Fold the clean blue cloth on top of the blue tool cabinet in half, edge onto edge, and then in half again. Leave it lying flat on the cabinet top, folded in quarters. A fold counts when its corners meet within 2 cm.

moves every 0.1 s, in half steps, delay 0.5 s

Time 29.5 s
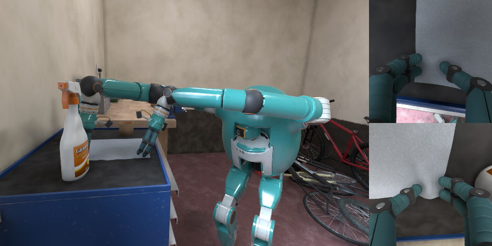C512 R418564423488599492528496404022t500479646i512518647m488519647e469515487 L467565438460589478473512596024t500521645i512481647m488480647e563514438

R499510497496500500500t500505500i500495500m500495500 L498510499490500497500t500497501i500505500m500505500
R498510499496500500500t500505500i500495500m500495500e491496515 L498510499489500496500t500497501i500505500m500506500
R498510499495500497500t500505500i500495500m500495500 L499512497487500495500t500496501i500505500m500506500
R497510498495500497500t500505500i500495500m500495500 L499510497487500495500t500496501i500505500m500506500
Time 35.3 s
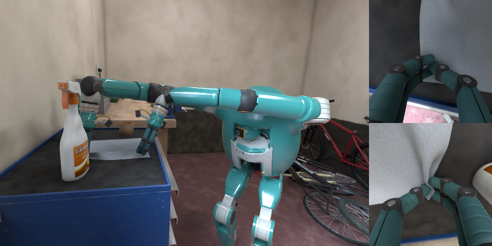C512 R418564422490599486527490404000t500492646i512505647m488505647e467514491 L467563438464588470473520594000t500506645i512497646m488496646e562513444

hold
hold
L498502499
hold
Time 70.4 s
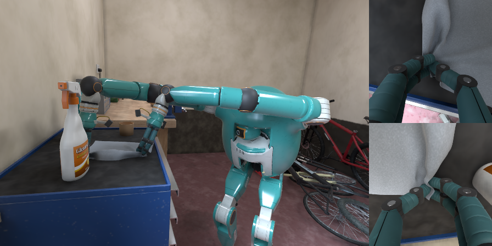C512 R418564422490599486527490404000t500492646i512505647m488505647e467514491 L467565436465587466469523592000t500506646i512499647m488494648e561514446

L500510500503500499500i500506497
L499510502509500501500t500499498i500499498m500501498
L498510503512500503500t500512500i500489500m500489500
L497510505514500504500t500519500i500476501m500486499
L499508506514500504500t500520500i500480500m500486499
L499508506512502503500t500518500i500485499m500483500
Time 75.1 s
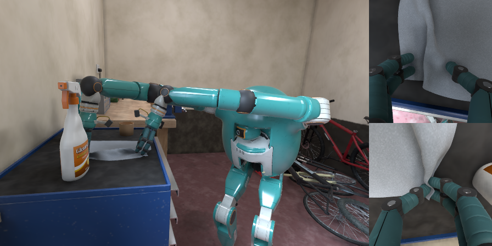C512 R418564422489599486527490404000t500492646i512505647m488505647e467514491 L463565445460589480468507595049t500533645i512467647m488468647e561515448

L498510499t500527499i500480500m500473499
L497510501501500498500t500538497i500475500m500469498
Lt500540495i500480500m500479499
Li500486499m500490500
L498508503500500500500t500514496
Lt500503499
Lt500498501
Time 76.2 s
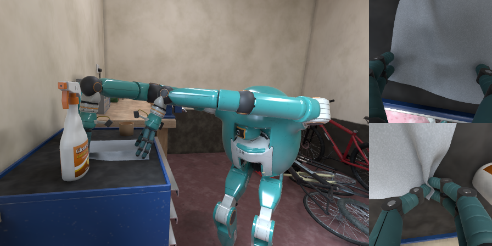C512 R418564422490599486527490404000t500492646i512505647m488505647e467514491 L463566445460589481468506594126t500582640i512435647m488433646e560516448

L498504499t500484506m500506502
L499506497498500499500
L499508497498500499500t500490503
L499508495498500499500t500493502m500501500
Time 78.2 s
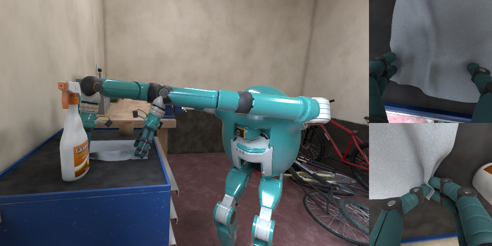C512 R418564422489599486527490404000t500492646i512505647m488505647e467514491 L461566445459590483469504595113t500568645i512439646m488438647e560517452

hold
hold
hold
L500500496t500494500i500505500m500504500
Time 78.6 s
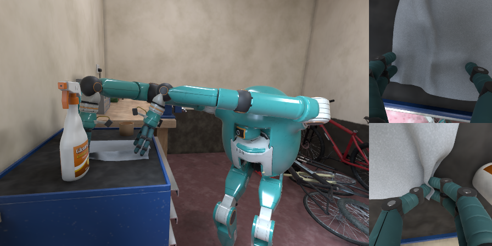C512 R418564422490599486527490404000t500492646i512505647m488505647e467514491 L461562445460590482468504595110t500565646i512439646m488438647e560515455

L502498492t500487500i500512500m500512500
L503498490i500512500m500512500
L503500490t500492500i500512500m500512500
L502500492498500499500t500496500i500512500m500512500
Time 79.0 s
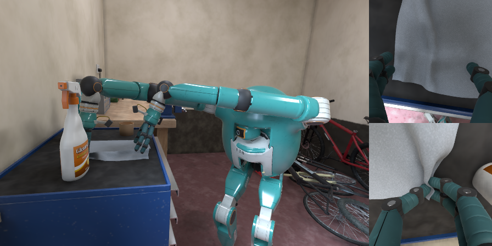C512 R418564422490599486527490404000t500492646i512505647m488505647e467514491 L461561445460590482468505595116t500567646i512434646m488434647e560514455

L502500492t500496500i500512500m500512500
L502500492498500499500t500494500i500512500m500512500
L503500490t500492500i500512500m500512500
L502500492t500491500i500512500m500512500
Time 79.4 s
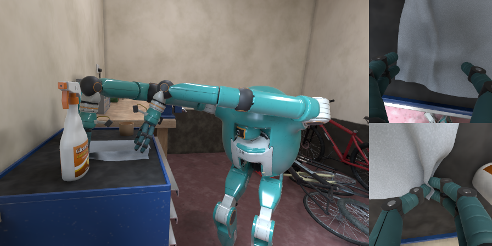C512 R418564422490599486527490404000t500492646i512505647m488505647e467514491 L462561444460590482468505595093t500556646i512446646m488445647e560514450

L503498490498500499500t500491500i500512500m500512500
L502498492t500491500i500505500m500505500
L502500492t500489500i500505500m500505500
L502500492498500499500t500488500
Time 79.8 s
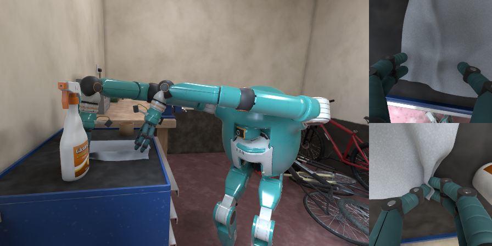C512 R418564422490599486527490404000t500492646i512505647m488505647e467514491 L463561442460590481468506595073t500550646i512460647m488459647e561513448

L503500490t500498499i500504499m500504499
L502498492t500492498i500508498m500509498
L502498489t500497500i500501500m500501500
L502500492498500499500t500491499i500503500m500503500
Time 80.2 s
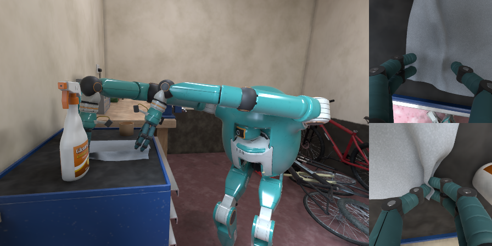C512 R418564422490599486527490404000t500492646i512505647m488505647e467514491 L464560440460590480468507595051t500539646i512471647m488470647e561513446

L502500492t500499501i500496501m500496501
L502500492
L502498492
L502498492498500499500
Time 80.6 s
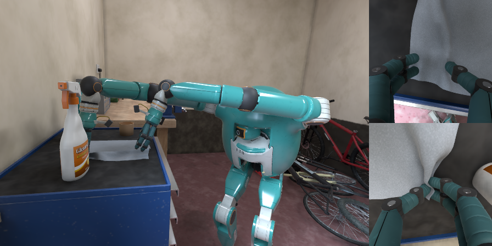C512 R418564422490599486527490404000t500492646i512505647m488505647e467514491 L464560438461590479468508595035t500529645i512477645m488477646e562512445

L502500492t500501500
hold
hold
hold
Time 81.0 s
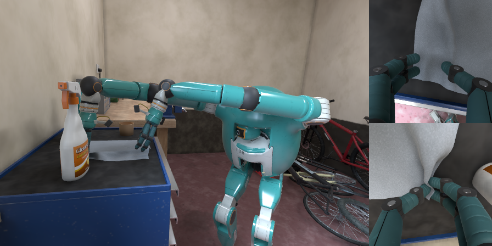C512 R418564422490599486527490404000t500492646i512505647m488505647e467514491 L465560437461590479468509594035t500527646i512475646m488474646e562512443

L500512500499500502500
L502522501
L503526499
L503526499
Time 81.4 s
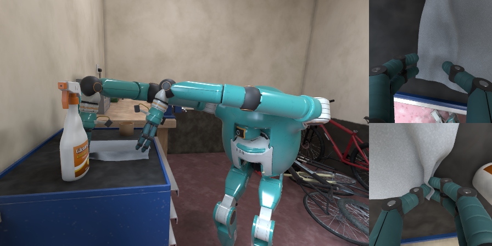C512 R418564422490599486527490404000t500492646i512505647m488505647e467514491 L466559435461590478468510594037t500528646i512474646m488474647e563512442

L500522500
L500518500
L500512500
hold
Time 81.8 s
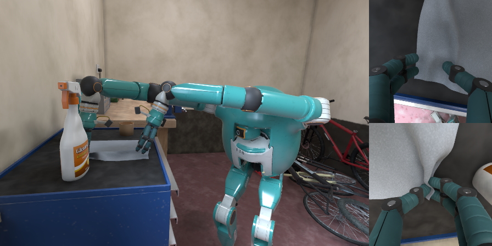C512 R418564422490599486527490404000t500492646i512505647m488505647e467514491 L466562436461589477468510594037t500528646i512474646m488474647e563513439

hold
L499512497498500499500t500496500i500504500m500505500
L499510497497500498500
L500510496495500497500i500505500
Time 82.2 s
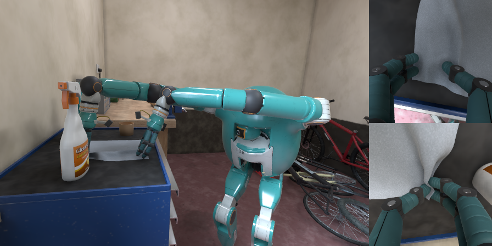C512 R418564422489599486527490404000t500492646i512505647m488505647e467514491 L466565436460589478468509594036t500527645i512474646m488474647e564514438

L500510496495500497500t500496500i500504500m500505500
L501510494495500497500i500504500m500505500
L502512492493498496500i500504500m500505500
L502510492t500496501i500504500m500505500
L502510492493500496500i500504500m500505500
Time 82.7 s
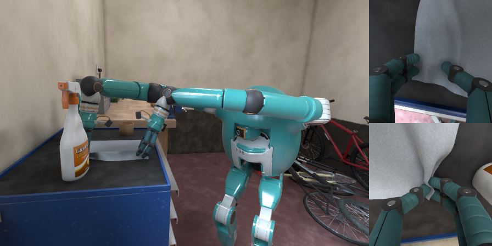C512 R418564422489598486527490404000t500492646i512505647m488505647e467514491 L466565436460589477468510594031t500524645i512477646m488476647e563514438

L502510492493500496500t500496500i500504500m500505500
L501512494491500495500t500495500i500504500m500505500
L502510492490498494500i500504500m500505500
L502510492489498496500t500496501i500505500m500505500
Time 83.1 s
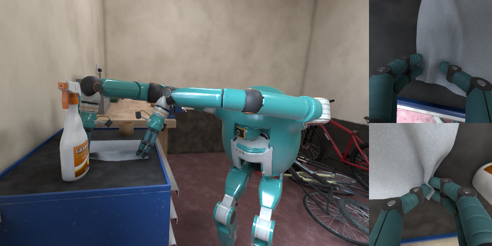C512 R418564422489598486527490404000t500492646i512505647m488505647e467514491 L466565435461588474468513594022t500522645i512482646m488482647e563514439

L501508494490500497500t500497501i500505500m500505500
L501508494493500496500t500497501i500505500m500505500
L501508494t500496500i500505500m500505500
L500506496t500496500i500505500m500505500
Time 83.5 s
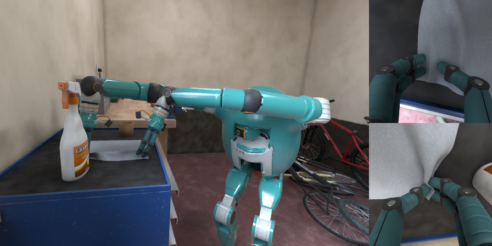C512 R418564422489598486527490404000t500492646i512505647m488505647e467514491 L467565435463588470469519593011t500516645i512487646m488488647e562514442

Lt500495500i500505500m500505500
Lt500496500i500505500m500505500
Lt500495500i500505500
Lt500495500
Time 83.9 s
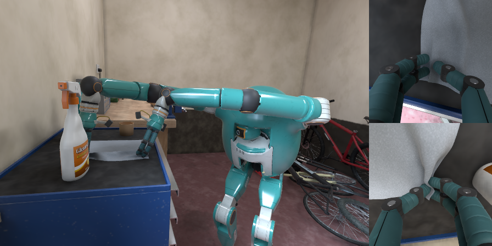C512 R418564422490599486527490404000t500492646i512505647m488505647e467514491 L467565434464587465469524592001t500511645i512492647m488494647e562514443

Lt500494499
Lt500496498i500504498
L497510501503500499500t500495498i500505498m500506498
L497510501515500502500t500501499i500499499m500500499
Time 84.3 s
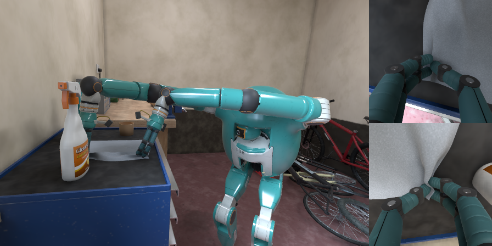C512 R418564422489599486527490404000t500492646i512505647m488505647e467514491 L467565433464587465469524592000t500508646i512497647m488496647e562514443

L496508502526500504500t500511499i500489499m500489499
L495510504527500505500t500515499i500481499m500482500
L496508507523500504500t500516500m500484500
L497506505514500504500i500488500m500484500
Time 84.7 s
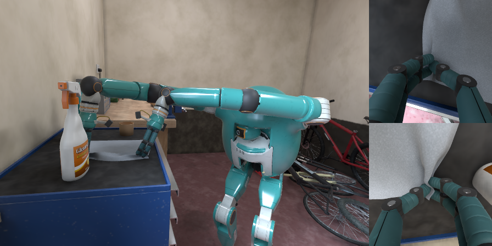C512 R418564422489599486527490404000t500492646i512505647m488505647e467514491 L467565433465587465469524592000t500506646i512498648m488496647e562514443

L498506503m500486501
L498506503503500499500m500487501
L497506505503500499500m500490502
L497506505
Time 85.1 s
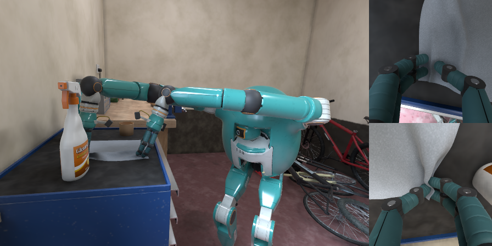C512 R418564422490599486527490404000t500492646i512505647m488505647e467514491 L466565435461590481468506594022t500521645i512481646m488484645e563515439

L497506505502500501500t500499500i500501500m500493502
L498506503t500495499i500503499m500500501
L498506503t500493498i500505499m500504500
hold
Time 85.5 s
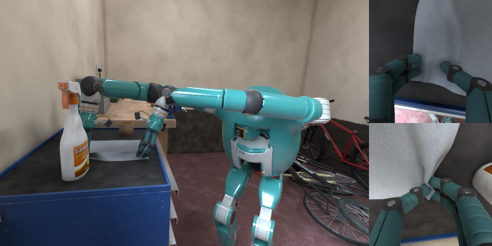C512 R418564422490599486527490404000t500492646i512505647m488505647e467514491 L466565436461590483468504595031t500524646i512477647m488475645e563515439

Lt500504501i500497501m500505502
L498508503493500496500i500496501
L497510505485500494500m500505501
L496510507487502495500
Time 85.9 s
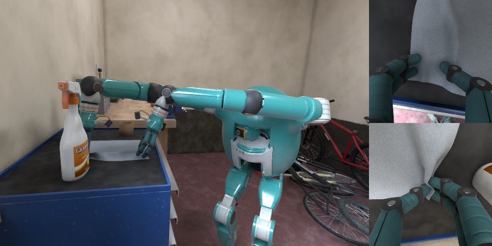C512 R418564422489599486527490404000t500492646i512505647m488505647e467514491 L466565436461590483468504595027t500520645i512480646m488473645e563515439

Lm500504500
L498510499500500500500t500503501m500501500
Lt500504501m500499500
Lt500505501
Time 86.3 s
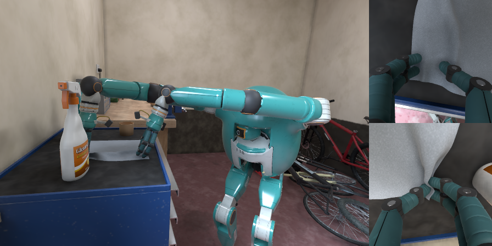C512 R418564422489599486527490404000t500492646i512505647m488505647e467514491 L466565437463590478468510594029t500523645i512478647m488475647e562515443

L500510500498500499500m500498500
L500510500495500497500t500505502
L498510499493500496500t500506502m500498500
Lm500499500
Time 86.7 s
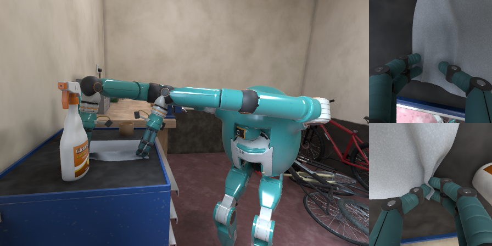C512 R418564422489598486527490404000t500492646i512505647m488505647e467514491 L466565437463590476468512594026t500521645i512477647m488479647e562515444

hold
Lt500507503
hold
Lt500501502i500504500m500505500
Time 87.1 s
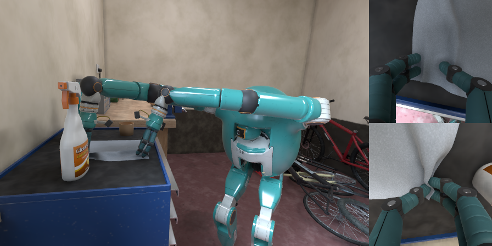C512 R418564422489598486527490404000t500492646i512505647m488505647e467514491 L466565437464589474469515594028t500522644i512477647m488477647e561515445

L499512497497500498500t500497501i500505500
L500512496495500497500t500496500i500505500m500506500
L501512491493498496500t500497499i500502499m500502499
L502512489491498495500t500493498i500504498m500504498
L502512492493500496500t500492498i500506498m500506498
L501510494495500497500
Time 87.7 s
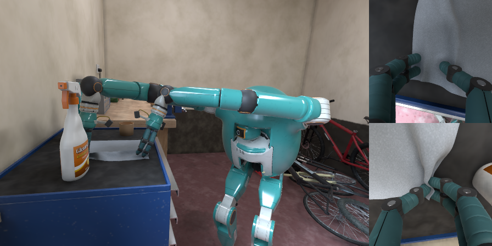C512 R418564422489598486527490404000t500492646i512505647m488505647e467514491 L466565437464589473469515594026t500522645i512479647m488479647e561515446

hold
hold
Lt500505503i500497502m500497502
Lt500506503i500496502
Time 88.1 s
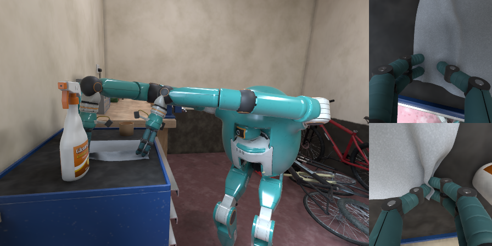C512 R418564422490598486527490404000t500492646i512505647m488505647e467514491 L466566436465589470469520593015t500516644i512484645m488484645e561515448

L499504497m500496502
L500492496t500510503i500494501m500493501
L501480494502500501500t500518503i500486501m500486501
L500482493503500502500t500520501i500482500m500482500
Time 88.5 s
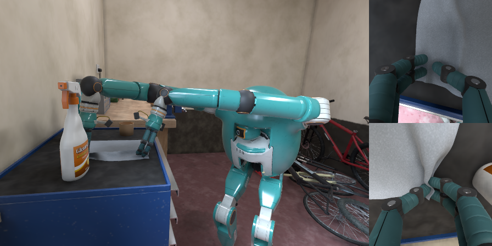C512 R418564422490599486527490404000t500492646i512505647m488505647e467514491 L466566436466588468469521593007t500511643i512487645m488487645e561515449

L500492493504500500500t500515500i500485500m500485500
L499500495506500501500
L499502495506500501500
L500502493505500503500
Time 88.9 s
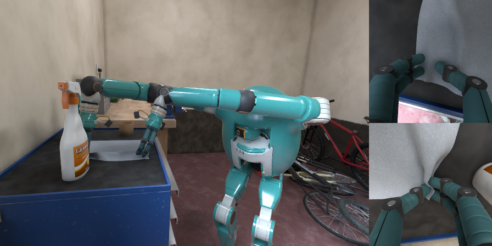C512 R418564422490599486527490404000t500492646i512505647m488505647e467514491 L466563435466589469469521593031t500525646i512476647m488476647e561514447

L499500495503500502500
L499500495504500500500
L498502496504500500500
L499502495503500502500
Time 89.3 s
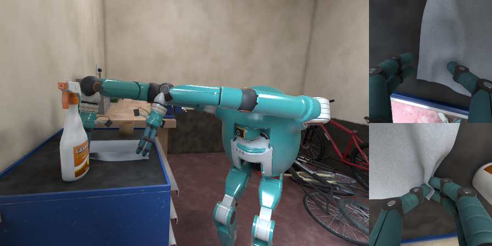C512 R418564422490599486527490404000t500492646i512505647m488505647e467514491 L466563434465589472469516593054t500536646i512465647m488465647e561514445

L500500493
L500500493503500499500
L498502496503500499500
L498506496503500502500
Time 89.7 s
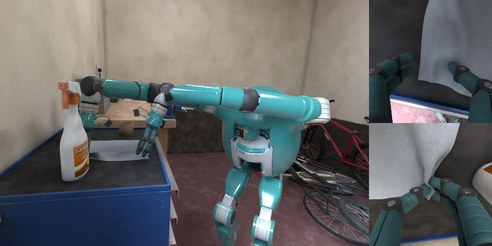C512 R418564422490599486527490404000t500492646i512505647m488505647e467514491 L466563433464590475468513594054t500536646i512465647m488465647e562514444

L499512495
L500516496
L500518500
L498512499498500499500
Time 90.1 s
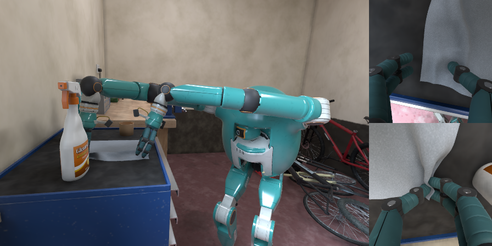C512 R418564422490599486527490404000t500492646i512505647m488505647e467514491 L466563432464590476468512594054t500536646i512465647m488465647e562514443

Lt500501500
Lt500501500
hold
R498504499
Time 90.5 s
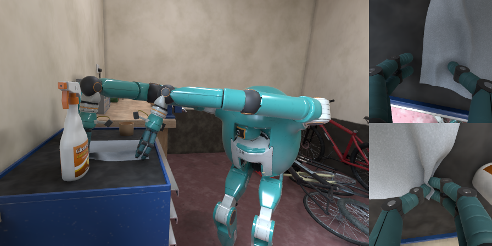C512 R418564422490599486527490404000t500492646i512505647m488505647e467514491 L466565431462590477468510594054t500536646i512465647m488465647e563515440

R499490506
R499474513 Lt500502501
R499460521499502502500
R500454528500506500500t500508497i500493498m500493498
R497454536500508500500t500506498i500495498m500495498
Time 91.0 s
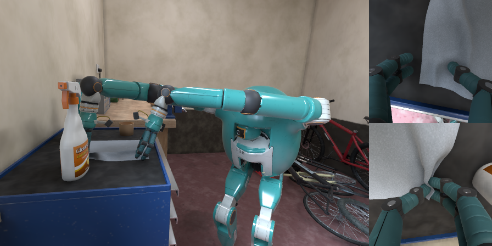C512 R418564422489599486527490404000t500492646i512505647m488505647e467514491 L466565431462590477468510594054t500536645i512465647m488465647e563515441

R499456541500510500500
R500462547501512498500i500495498 Lt500502501
R502468550501512498500
R506476552500510500500 Lt500503501
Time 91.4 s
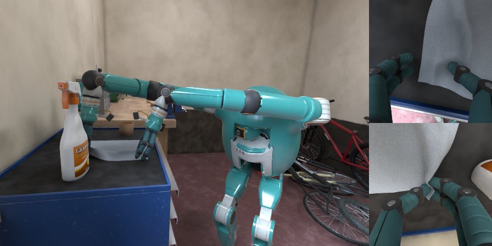C512 R418556427489598487525490404000t500492646i512505647m488505647e466511496 L466565431462590478468510594054t500536645i512465647m488465647e563515441

R506480552500508500500
R508488553501506498500
R510492550501506498500e498486557
R508496542e501488549
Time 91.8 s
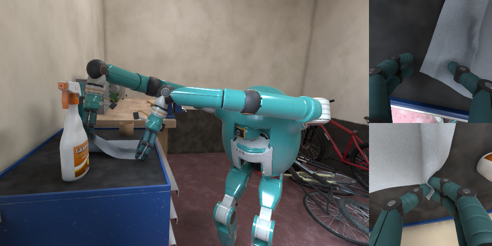C512 R419548437488598487517490402000t500492646i512505647m488505647e463507506 L466565431462590478468510594054t500536645i512465647m488465647e563515441

R507498532500502500500
R503500518501502498500
hold
Lt500503500
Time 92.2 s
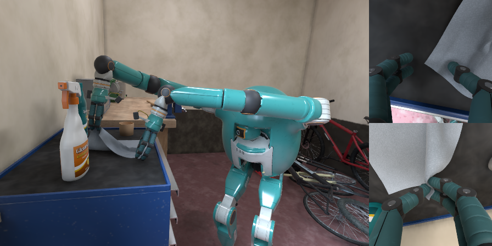C512 R421544449487598488512489401000t500492646i512505647m488505647e462505520 L466565431462590478468510594055t500536646i512465647m488465647e563515441

R498502499
hold
hold
R498502499 Lt500503501
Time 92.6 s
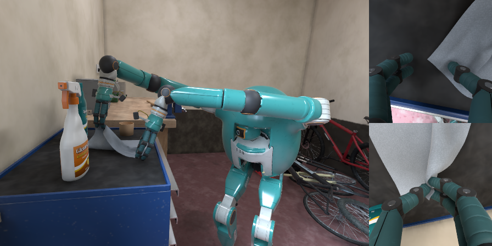C512 R422544453487598488511490401000t500492646i512505647m488505647e462504525 L466565431462590478468510594055t500536646i512465647m488465647e563515441

R497504498
hold
R498502499
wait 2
R494504483500498500500 L500496500t500496501i500505500m500505500
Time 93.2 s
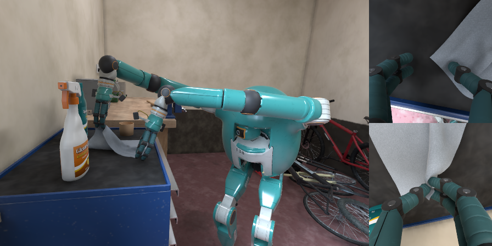C512 R421544453487599488511490401000t500492646i512505647m488505647e462504524 L466565431462590478468510594055t500537645i512465647m488465647e563515441

R489506463500496500500 L500482500
R490510447500494500500 L502472504504500500500t500495500i500506500m500505500
R490512443499494502500 L508470510510500503500t500494500i500506500m500506500
R491520441499492502500 L511476513515500506500t500498499i500501499m500501499
R493526442500492500500 L511486513518500506500t500493498i500505499m500505499
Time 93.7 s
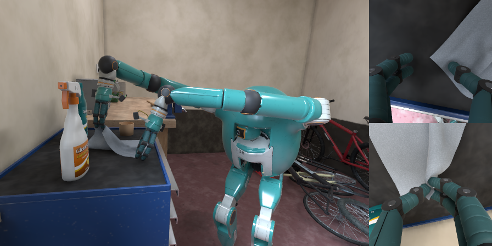C512 R421544451487599488511490401000t500492646i512505647m488505647e462504523 L466565431463590477468510594054t500537646i512466647m488465647e563515441

R495530446500490500500 L510494511514500504500t500497500i500502500m500502500
R496532451499490502500 L507496509510500503500t500495499i500504499m500504499
R498536457499490502500 L503496507506500501500t500492498i500507499m500507499
R499538462500490500500 Lt500501500i500499500m500500501
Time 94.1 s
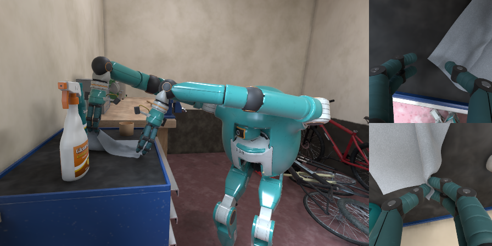C512 R419547439488598487516489402000t500492646i512505647m488505647e463506510 L467559433460590483468504595041t500530646i512472647m488472647e565511436

R500538469500492500500 Lt500503501i500498501m500498501
R500534477499494502500
R501530482
R500528488 Li500499500
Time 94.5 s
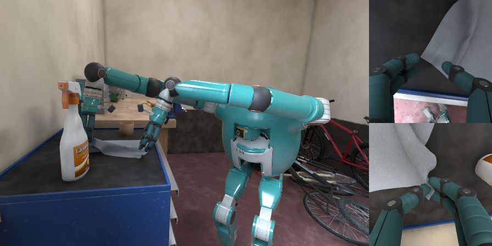C512 R418555428489598487524490404000t500492646i512505647m488505647e465510498 L469557435458590490468495595028t500523644i512477646m488477646e567511431

R500516493
hold
hold
hold
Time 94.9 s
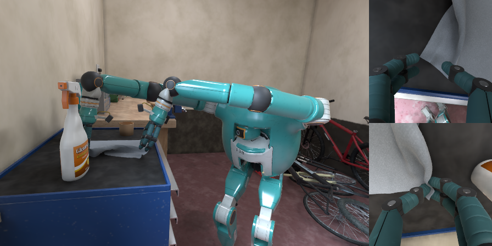C512 R418562423489598486528490404000t500492646i512505647m488505647e467514492 L469558435459591490468495595035t500527645i512475647m488474647e567511431

hold
hold
R501500503
hold
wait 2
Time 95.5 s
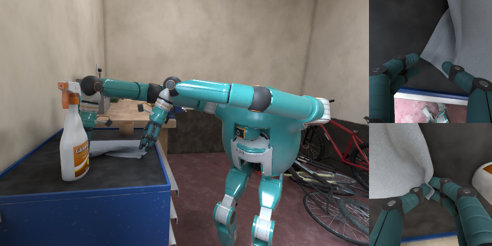C512 R418564422489598486528489404000t500492646i512505647m488505647e467515492 L469558435459591490468495595036t500527645i512474647m488474647e567511431

L490502506499500502500t500509500i500492500m500491500
L479504511497500505500t500517500i500483500m500483500
L474504517497500505500t500518500i500483500m500483500
L474502517497500505500
L473502519496500507500t500505500
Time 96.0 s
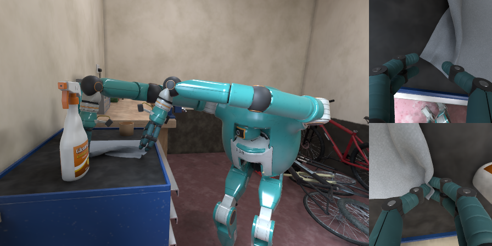C512 R418564423489598486528489404000t500492646i512505647m488505647e467515492 L469558435459591490468495595036t500527645i512474647m488474647e567511431

L473502519494500506500
L474504517495500504500
L474506517497500505500i500499500m500499500
L478510513497500505500
